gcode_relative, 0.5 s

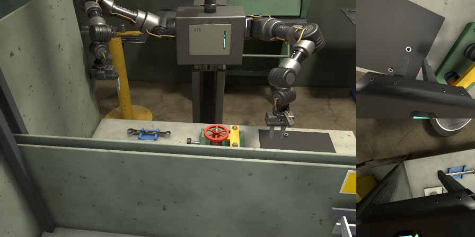R 362 -519 205, 0 0 -100, 0 100 0, 110. L 603 296 108, 1 0 -100, 5 -100 0, 33. Camera 1691 -22 1019, -80 -8 -60, -7 100 -4

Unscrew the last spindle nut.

T2 G91 G1 X33.2 Y-105.1 Z20.5 A0.1 B0.3 C-56.5 S33.2
